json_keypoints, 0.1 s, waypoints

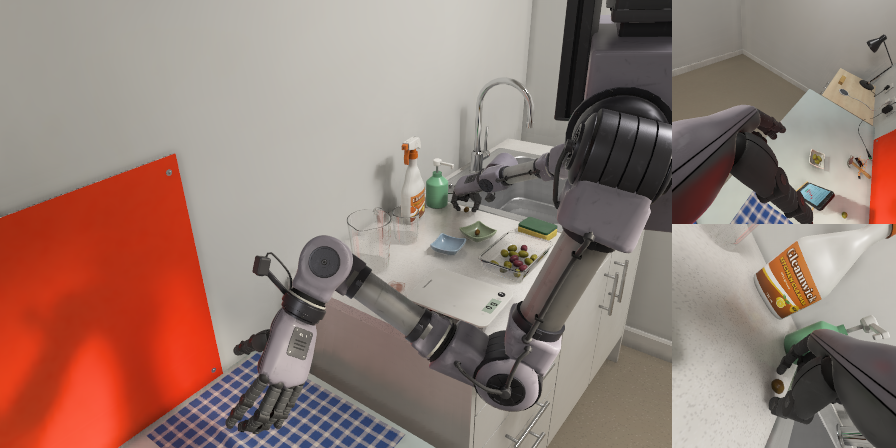R 380 -735 17, 3 -40 -92, 99 -11 8, 19, tips 14 23 124, 23 70 126, 5 43 74, -11 40 66, -27 38 59. L 504 412 267, 72 10 -69, 43 -84 32, 96, tips 15 12 123, 26 -105 124, 5 -106 125, -16 -106 122, -40 -102 103. Base. Camera 99 924 851, 36 -81 -47, -93 -37 -7
{"right": {"points": [376.7, -686.9, 126.4, 361.0, -733.0, 15.0, 399.5, -737.2, 18.1], "thumb": [14.0, 22.8, 124.4], "index": [22.5, 70.1, 125.7], "middle": [5.0, 43.2, 73.9], "ring": [-11.3, 39.9, 65.8], "little": [-27.1, 37.8, 59.2]}, "left": {"points": [417.8, 399.3, 349.5, 529.0, 362.7, 285.7, 479.0, 460.5, 248.2], "thumb": [15.0, 12.0, 123.1], "index": [25.9, -105.4, 124.4], "middle": [5.0, -106.2, 125.3], "ring": [-16.1, -106.3, 121.7], "little": [-39.7, -102.0, 103.2]}, "base": [0.0, 0.0, 0.000]}

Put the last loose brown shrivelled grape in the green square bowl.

{"right": {"points": [374.4, -687.5, 124.5, 366.0, -733.4, 13.1, 392.3, -736.2, 15.4], "thumb": [15.0, 31.2, 124.5], "index": [21.3, 61.1, 126.0], "middle": [5.0, 43.8, 73.5], "ring": [-11.5, 39.9, 65.9], "little": [-27.4, 37.7, 58.6]}, "left": {"points": [417.7, 399.6, 349.7, 528.8, 363.1, 285.9, 478.8, 460.8, 248.4]}}
